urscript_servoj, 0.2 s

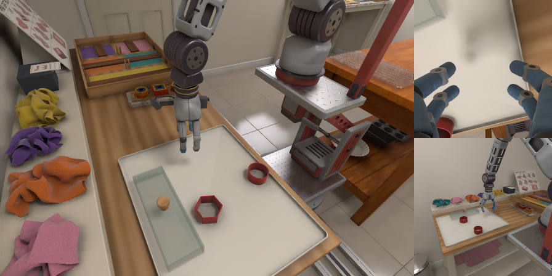R joints -9 38 116 -1 26 117, 718 75 920, 0 0 -100, -30 -95 0, 71, tips 18 -43 146, 18 43 147, -18 43 146, -18 -43 146. Torso joints 504. Base. Camera 914 527 1359, -37 -65 -67, -88 47 4
servoj([-0.1539, 0.6675, 2.0240, -0.0088, 0.4506, 2.0374])
rq_move(112)
set_thumb([0.018, -0.043, 0.146])
set_index([0.018, 0.043, 0.147])
set_middle([-0.018, 0.043, 0.146])
set_ring([-0.018, -0.043, 0.146])
set_torso([0.504])
set_base([0.000, 0.000, 0.0000])

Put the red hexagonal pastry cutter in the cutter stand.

servoj([-0.2821, 0.6963, 1.9546, -0.0085, 0.4908, 2.2044])
rq_move(111)
set_thumb([0.018, -0.044, 0.146])
set_index([0.018, 0.044, 0.147])
set_middle([-0.018, 0.044, 0.146])
set_ring([-0.018, -0.044, 0.146])
set_base([0.000, 0.000, -0.0004])
